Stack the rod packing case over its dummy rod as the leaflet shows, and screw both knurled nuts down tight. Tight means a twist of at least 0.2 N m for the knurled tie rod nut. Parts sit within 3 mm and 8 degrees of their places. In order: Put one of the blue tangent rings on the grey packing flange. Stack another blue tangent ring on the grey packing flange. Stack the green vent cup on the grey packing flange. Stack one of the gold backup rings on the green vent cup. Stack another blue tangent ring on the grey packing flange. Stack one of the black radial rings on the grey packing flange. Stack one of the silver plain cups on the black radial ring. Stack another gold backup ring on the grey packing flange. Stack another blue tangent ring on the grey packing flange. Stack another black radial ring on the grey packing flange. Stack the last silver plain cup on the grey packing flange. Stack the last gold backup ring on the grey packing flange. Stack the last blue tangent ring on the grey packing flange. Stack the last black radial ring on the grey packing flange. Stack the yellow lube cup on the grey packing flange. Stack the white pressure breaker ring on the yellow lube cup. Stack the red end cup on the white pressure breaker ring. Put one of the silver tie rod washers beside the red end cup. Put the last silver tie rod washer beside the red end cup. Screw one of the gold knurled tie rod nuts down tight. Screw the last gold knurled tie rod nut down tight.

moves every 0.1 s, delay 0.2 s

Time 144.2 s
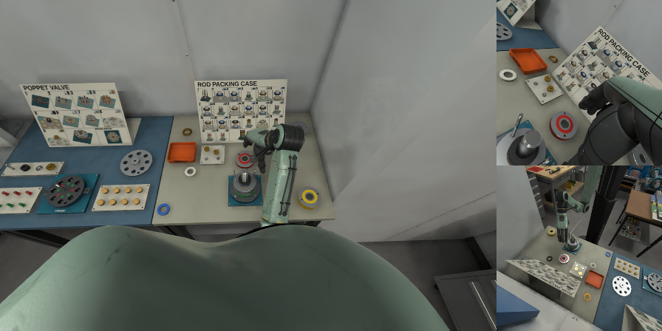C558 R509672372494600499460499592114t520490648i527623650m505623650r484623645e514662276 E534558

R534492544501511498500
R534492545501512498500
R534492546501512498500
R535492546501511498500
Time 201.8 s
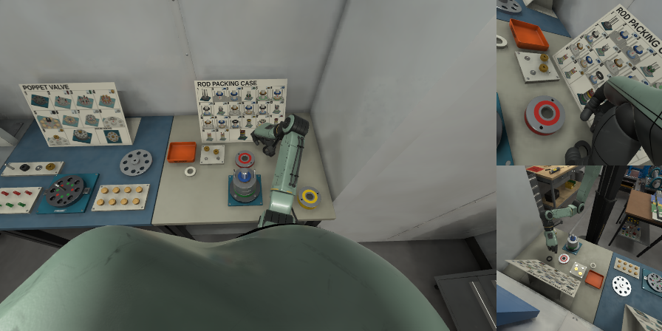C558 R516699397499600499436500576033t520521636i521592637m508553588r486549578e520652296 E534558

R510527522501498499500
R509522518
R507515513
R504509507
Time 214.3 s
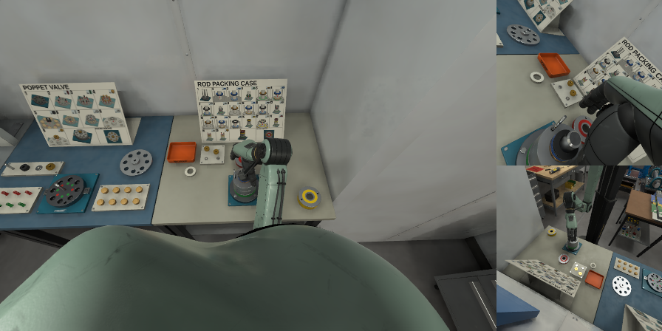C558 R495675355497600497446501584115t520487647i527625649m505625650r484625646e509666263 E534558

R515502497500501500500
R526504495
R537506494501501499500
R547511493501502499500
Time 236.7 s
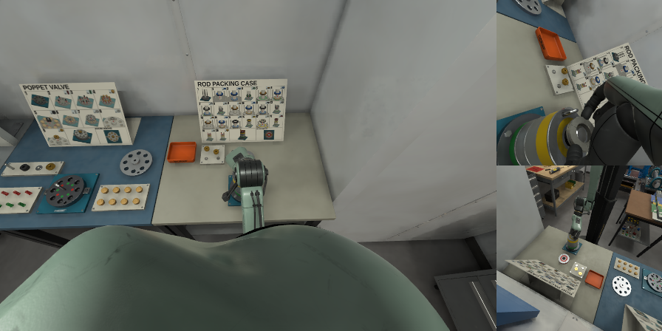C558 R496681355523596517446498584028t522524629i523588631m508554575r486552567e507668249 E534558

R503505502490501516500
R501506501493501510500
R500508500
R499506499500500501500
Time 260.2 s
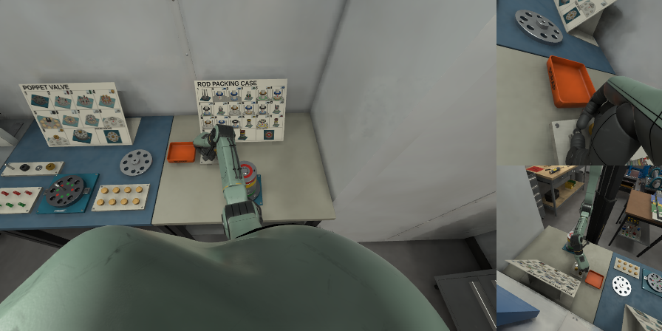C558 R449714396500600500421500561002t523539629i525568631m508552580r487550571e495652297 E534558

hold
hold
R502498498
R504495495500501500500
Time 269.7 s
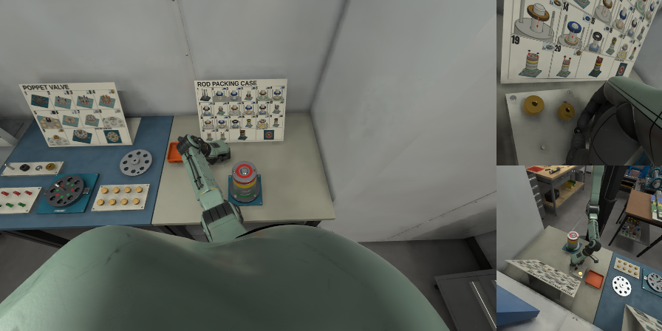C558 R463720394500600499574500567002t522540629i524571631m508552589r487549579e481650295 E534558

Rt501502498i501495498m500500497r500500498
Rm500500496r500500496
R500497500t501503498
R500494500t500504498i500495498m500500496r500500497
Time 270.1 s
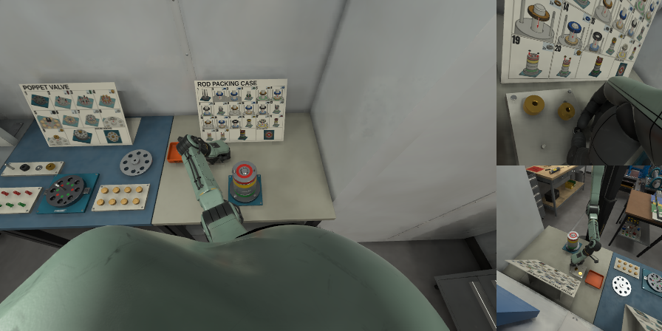C558 R463720394500600500574500567001t523541629i524570630m508552587r487549577e481650295 E534558

R499491500t500505498i501495498m500500496r500500497
R499489500i501494497m500500496r500500497
R500490500t500506497m500500497r500501497
R500491500t500507497i501493497m500500497r500501497
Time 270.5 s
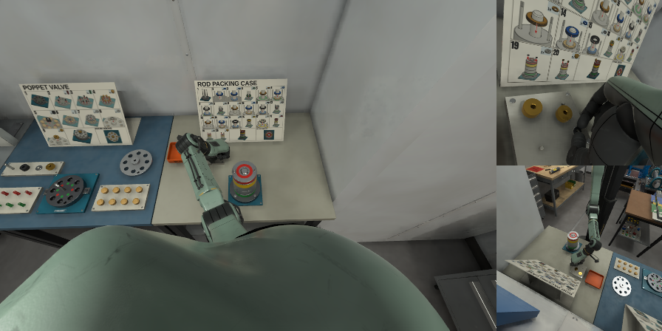C558 R463717394500600500574500567001t523541629i524570631m508552582r487549574e482650294 E534558

R500495500
Rt501508496i502492496m500501497r500501497
hold
hold
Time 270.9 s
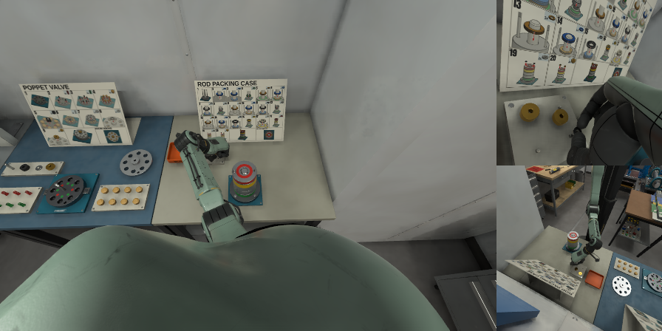C558 R463714394500600500574500567001t522541629i524570631m508552579r487550570e482651294 E534558

R502497499500499500500t501508497i501492496m500501498r499501499
R504494497500497500500
R506490495501495500500
R508486493501493500500
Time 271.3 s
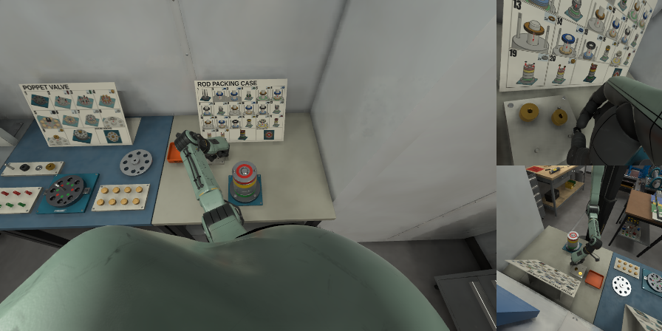C558 R464713394500600499573500569001t522541629i525570631m508554576r486551568e483652293 E534558

R511483490500490500500
R512479488499488500500
R515475486500487500500
R517472485500485500500
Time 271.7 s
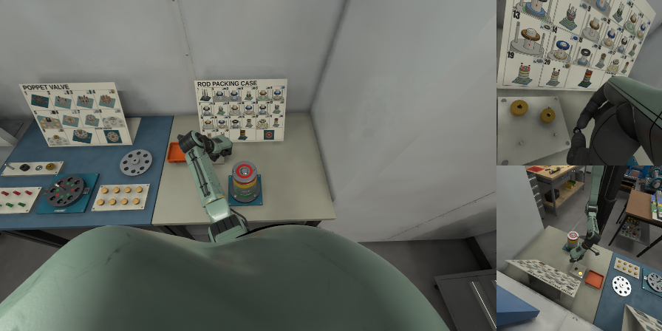C558 R468705390500600500562500579001t522541629i524569631m508554576r486551568e488657285 E534558

R518472484500484500500
R518472484499484500500
R518472484499485500500
R518473484500485500500
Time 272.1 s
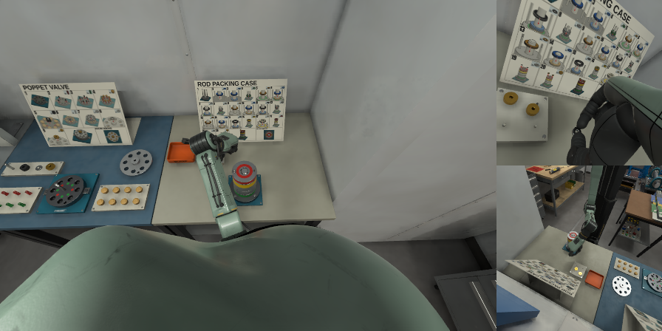C558 R475694384500600501544499590001t522541629i524569631m508554576r486551568e493661278 E534558

R518475484500484500500
R519477483499484500500
R521479481499485500500
R522482479499485500500
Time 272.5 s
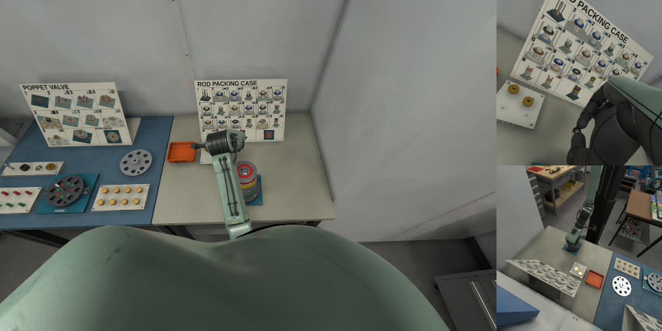C558 R484681376500600501518499598001t522541629i524569631m508554576r486551568e500664271 E534558

R524486479499484500500
R525490478499484500500
R525493478499485500500
R523497479499486500500
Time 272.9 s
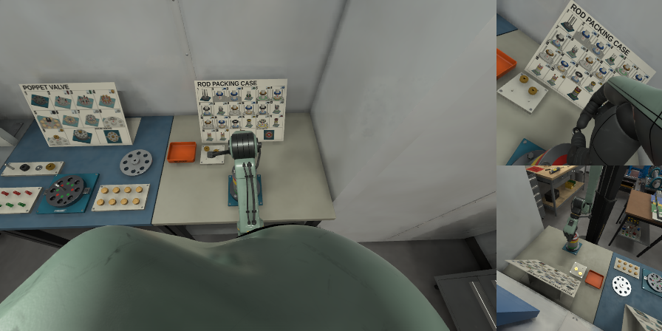C558 R494675366500600501494499600001t522541629i524569631m508554576r486551568e506666265 E534558

R520500482499488500500
R517502485499491500500
R513503489499493500500
R509504492500495500500
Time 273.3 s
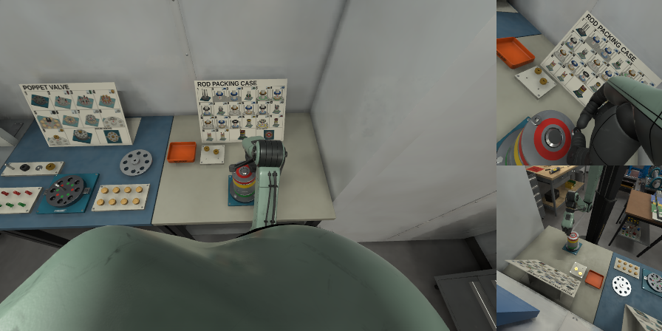C558 R503674358500600500476500597001t522541629i524569631m508554576r486551568e509667260 E534558

R505505495500497500500
R502504497
R501502499499500500500
hold
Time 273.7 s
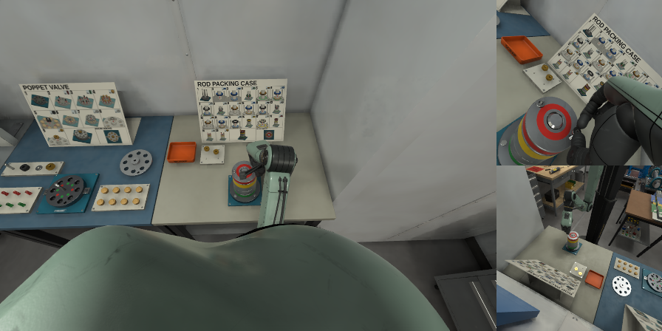C558 R506676356500600501470500595001t522541629i524569631m508554576r486551568e509667258 E534558

hold
hold
R501501501
R501503501
R500505500
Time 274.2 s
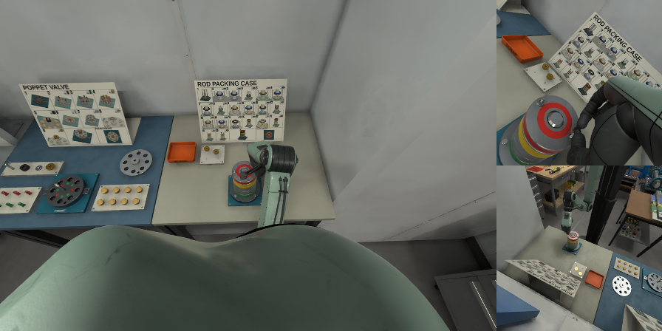C558 R506676356500600500470500596001t522541629i524569631m508554576r486551568e509667258 E534558

R500506500
hold
hold
hold
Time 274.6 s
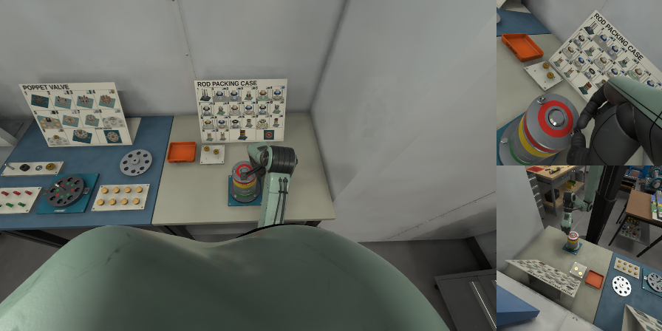C558 R506678356500600500470500596001t522541629i524569631m508554576r486551568e509667257 E534558

R500502500
R500504500
R500505499
R500504499t501506497i501494497
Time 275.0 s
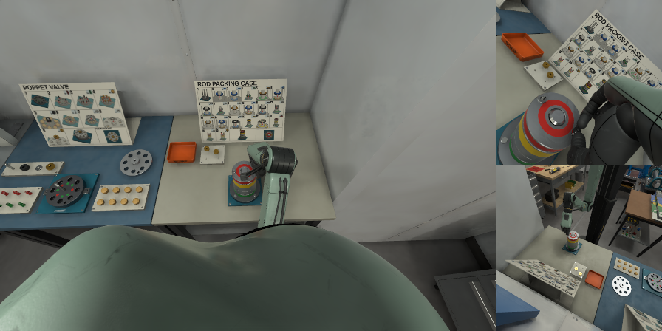C558 R506679356500600500470500596001t522541629i524569631m508554576r486551568e509667256 E534558

Rt500502499i500498499
Rt500499500i500501500
hold
Rt500498500i500502500
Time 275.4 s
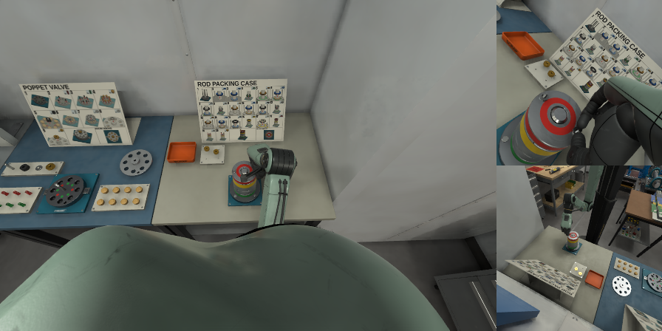C558 R506680356500600500470500596002t522541629i524569631m508554576r486551568e509667256 E534558

Rt500497500i500504500m500499504r500499503
Rt500494500i499507500m500498508r501498507
Rt500492501i499509500m500498509r501497508
Rt500493500i499508500m500499508r501498507
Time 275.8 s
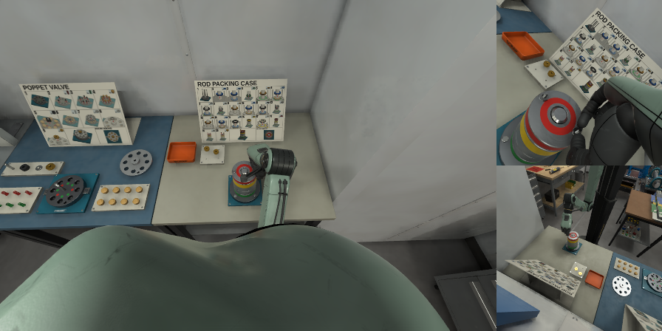C558 R506680356500600500470500596005t522539629i524573631m508553578r486551570e509667256 E534558

Rm500500506r500499505
hold
Ri500500499
Rm500500501r500500501
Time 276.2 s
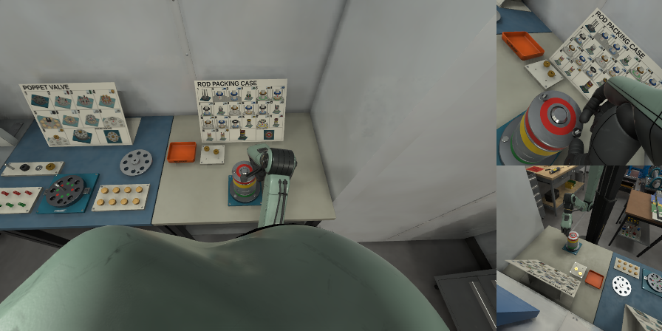C558 R506680356500600500470500596017t522531629i523582631m508552589r487548579e509667256 E534558

R500498500
R500495500
R500491500
R500489500
R500488500
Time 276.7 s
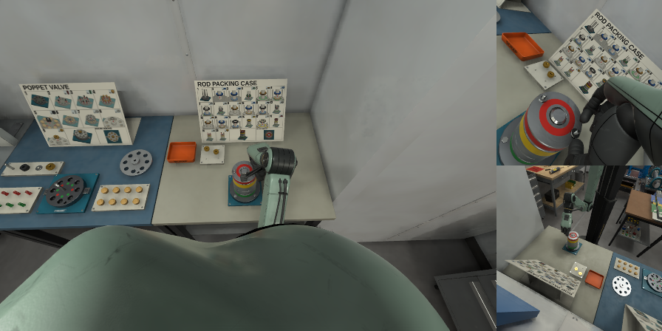C558 R506679356500600500470500596017t522531629i523581630m508552589r487548580e509667256 E534558

R500489500
R500493500
hold
hold
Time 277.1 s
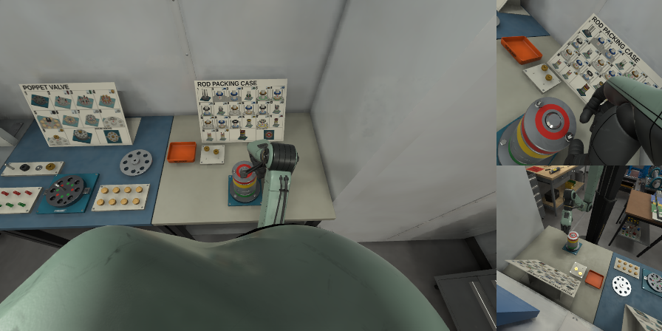C558 R506674356500600500470500596017t522531629i523581630m508552589r487548580e509667259 E534558

hold
Rt500499501i499502503m500500501
Rt501493510i499511513m499502514
Rt501481518i501527519m498514538
Rt501465517i505536515m499549555
Rt500466508i508529505m501563544
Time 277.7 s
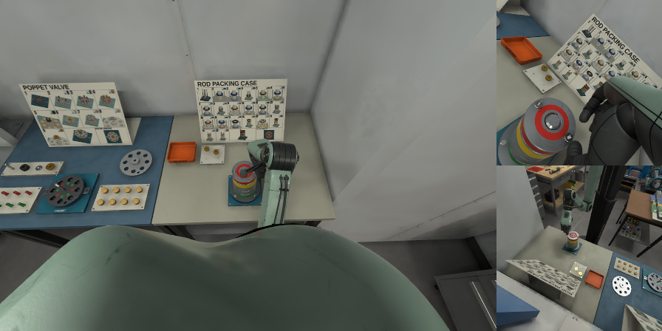C558 R506674356500600500470500596025t523526635i522589640m508552598r487548580e509667259 E534558

Rt498478501i507512500m502551520
Rt496491499i504505499m501530503
Rt497496499m500514499
hold
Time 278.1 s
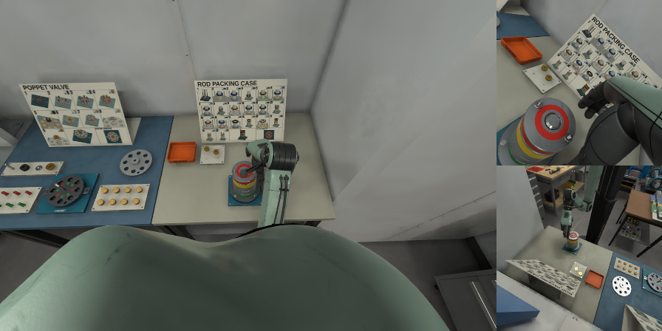C558 R506674356500600500470500596113t521489648i530623650m508618650r487548580e509667259 E534558

hold
R497496503t500507501i500496501m500496500
R493492508500501500500t500511501i500493501m500492500
R486490516500502500500t500513501i500491500m500489500
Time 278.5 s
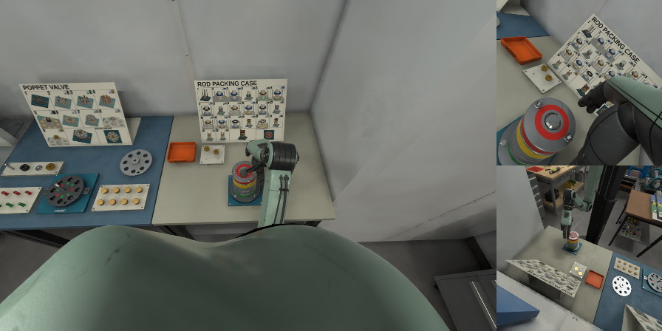C558 R506673356500600500470500596115t520489648i531624650m508625650r487548580e509666260 E534558

R479491523500503500500t500511500i500490500m500489500
R471495531500504500500t500510500i500490500m500489500
R466501536501505500500t500511500i500490500m500489500
R465510536501505500500t500511500i500490500m500489500
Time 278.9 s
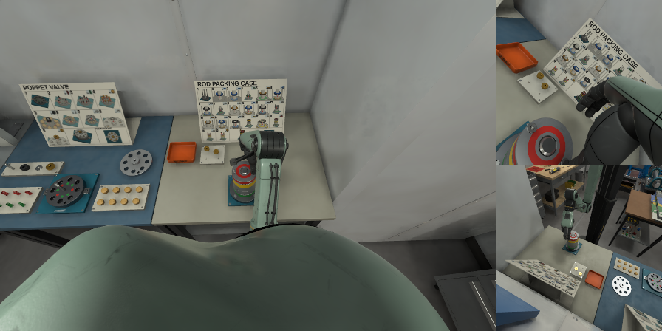C558 R499670364500600499474501597090t520503649i531613650m508612650r487548580e508665267 E534558

R466519534501505500500t500511500i500490500m500489500
R468528532501505500500t500510500i500489500m500489500
R469534531501505500500t500509500i500489500m501489500
R471538529501505501500t500501500i500495500m501495500
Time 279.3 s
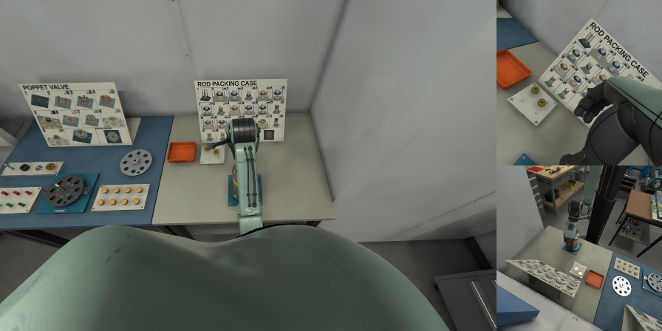C558 R484675379501600499482501598063t520516649i531600650m508598650r487548580e503662277 E534558

R472539527502505501500t500502500i500496500m500496500
R472540526502505500500t500499500m500499500
R473538525502504500500t500504499i500496499m500498499r500500499
R476534522502504500500t500501500i500498500m500499500r500501500
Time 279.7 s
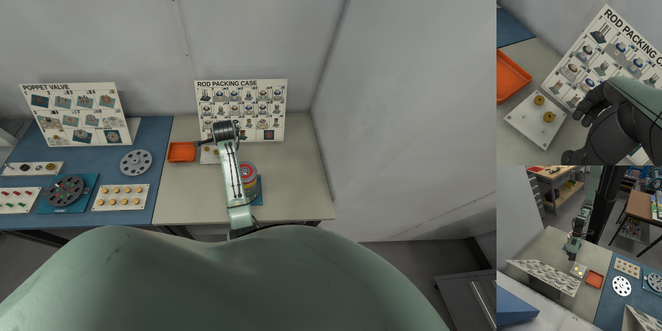C558 R469694394501600499490501600050t520521649i531591650m508590650r487548580e497659284 E534558

R481528518501504501500t500502500i500498500
R487520514t500506500i500497500m500497500r500500498
R493513509502501500500t500501500i500499500m500500501r500499500
R497507503501501500500i500501500
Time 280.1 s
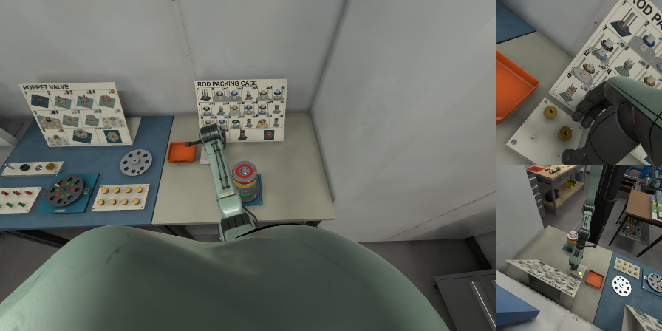C558 R461706401500600499495501600046t520523649i530588650m508589650r487549580e493656289 E534558

Rm500501500
hold
R501500500
hold
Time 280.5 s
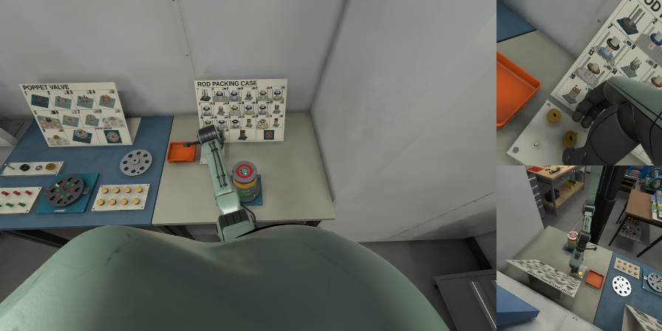C558 R459708403500600499496501600045t520524649i531588650m508588650r487548579e491654291 E534558

hold
R500506501t500503500i500496500m500497500
R501512502i500498500m500499500r500501500
R501514502t500511498i500495499m500495499r500501498
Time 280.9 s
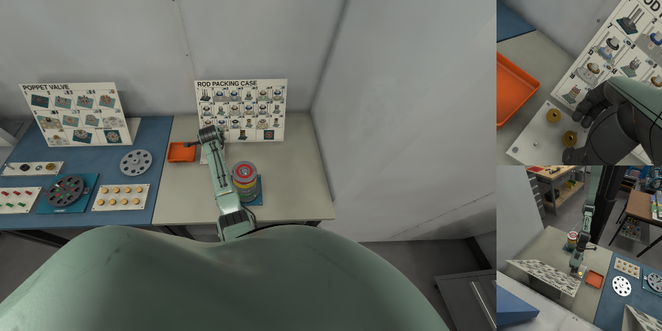C558 R459709403500600499496501600044t520525649i531588650m508588650r487548579e491654292 E534558

R501513501t500502500i500498500m500498500r500500501
R501508500t500504500i500497500m500497500r500499500
Rt501509498i500494499m500495499r500500497
Rt500498500i500501500m500500501r500501500
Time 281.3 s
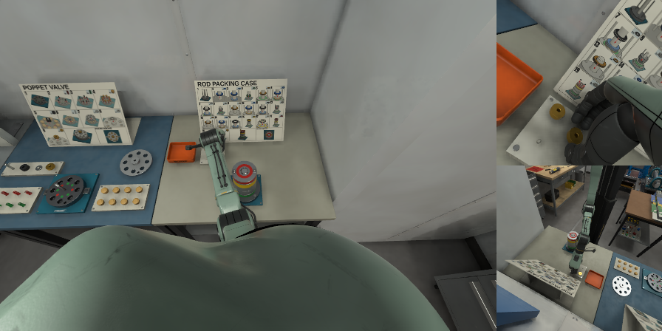C558 R460714404500600499496501600034t520531648i530584650m508584649r487548579e491654292 E534558

Rt499497501i500500501r500500501
Rt499494502i500498501
Rt500497501m500501500r500500501
Ri500494500
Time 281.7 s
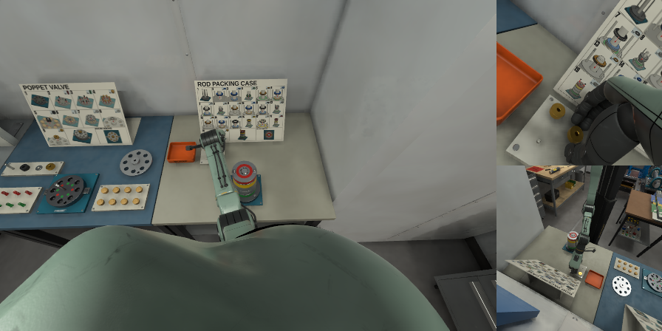C558 R460714404500600500496500600034t519530649i531582650m508584650r487548579e491654292 E534558

Ri500494500
Ri500494500
Ri500493500
Ri500494500
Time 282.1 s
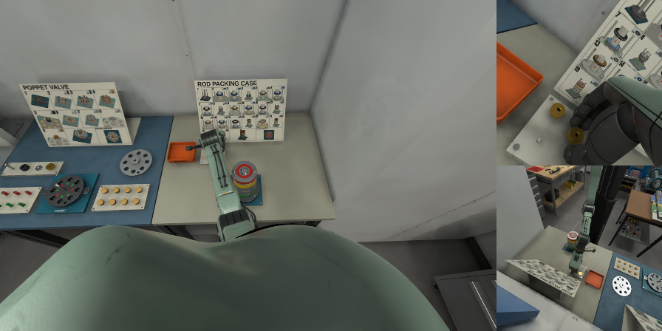C558 R460714404500600500496500600031t520529649i531575650m508584650r487548580e491654292 E534558

Ri500493500
Ri500493499
Rt500502500i500497499
Rt501510498i499496498m500497499r500500499
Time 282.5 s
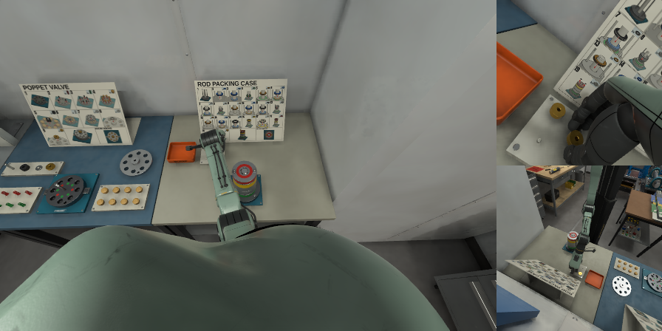C558 R460714404500600500496500600029t519529649i531568651m508584650r487548580e491654292 E534558

Rt501511498m500496499r500500497
Rt501511498i499495499m500495499r500500496
Ri499493498m500495499
Rt502510498i498491497m500495499r500500497
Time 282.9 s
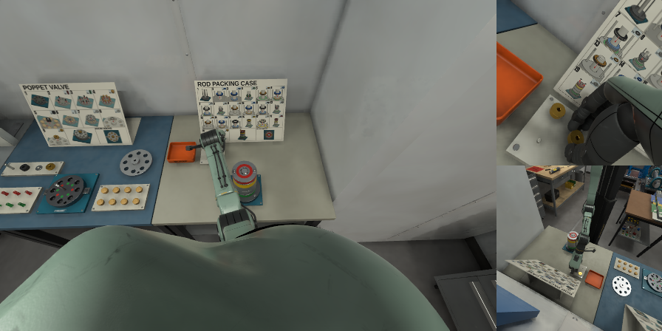C558 R460714404500600500496500600024t519532648i531568650m508583649r487549578e491654292 E534558

Rt502511497i498489496m499494498r500501497
Rt503512497m499493498r500501497
Rt503513497i497489496
Rt504513497i497488496m500492498r500501498
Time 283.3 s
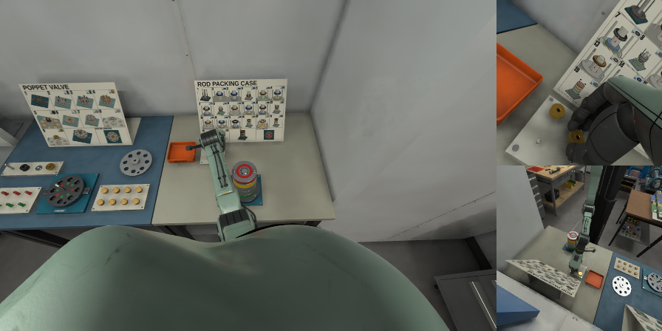C558 R460714404500600500496500600021t518534648i532568651m508582649r487549573e491654292 E534558

Rt502511497i498494498
hold
Rt500507498i499498499m500492497r500500499
Rt500509498i499496499m499490497
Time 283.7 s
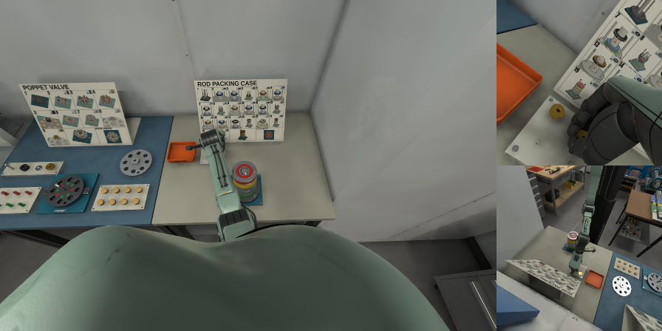C558 R460714404500600500495500600006t521544646i529558648m508581650r487550571e491654292 E534558

Rt501510497i499495498m499489496r500500499
Rt501511496i499494498m499488496r500501499
Rt501509497i499495498m500490497
Rt500502499i500498499m500497499r500499500
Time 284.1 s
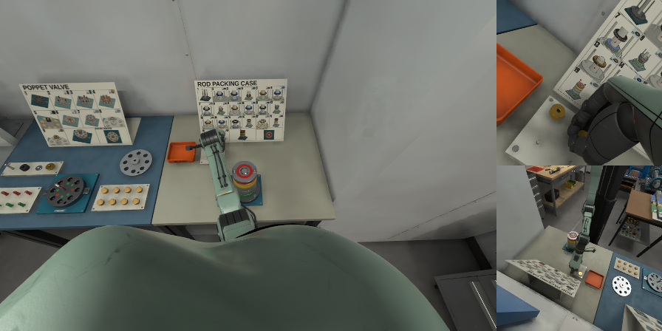C558 R460714404500600500495500600005t521545646i529558648m508581650r487550570e491654292 E534558

Rt500498501i499500500m500501500r500499501
Ri500501500m500502500
Rt500498500i500501500m500502500
Ri500501500m500501500
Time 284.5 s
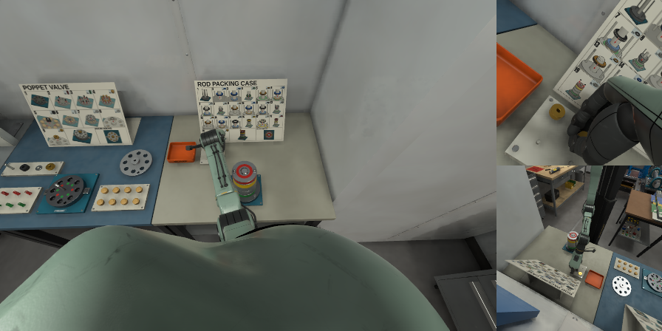C558 R460714404500600500495500600007t520545646i529559648m508582650r487550570e491654292 E534558

Rt501497500i500503500m500503500
Rt500491501i500510501m500507500r500499503
Rt500487502i501514501m500511500r500499505
Rt499489502i501515501m500508500r500499506
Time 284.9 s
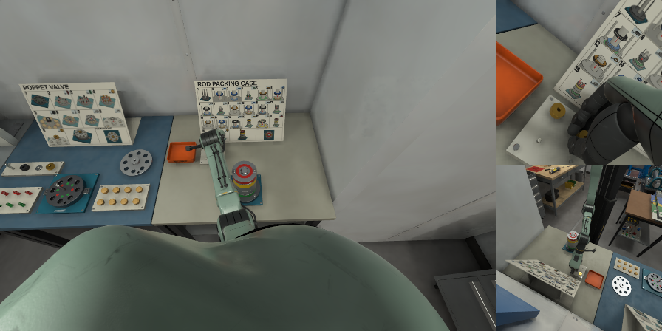C558 R460715404500600500496500600012t520542646i529561648m508585650r487550571e491654292 E534558

Rt499493501i501515501m500502500r500499505
Rm500497500r500500504
Rt500498500m500496500
R500499501i500502500m500496500r500500501
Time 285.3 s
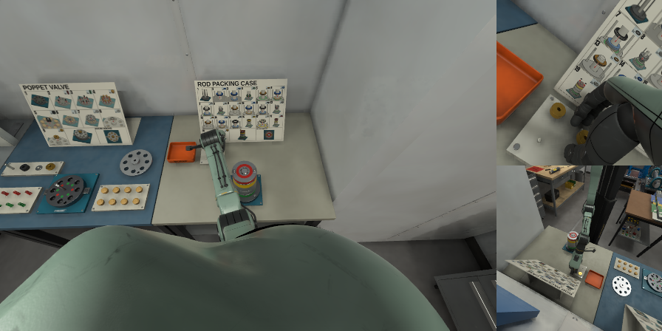C558 R460715404500600500496500600038t519530648i530582650m508592650r487548578e491654292 E534558

Rt500501500i500498500m500499500
Rt500503500i500495500m500497500
Rm500495500
Rt500503500i500495500
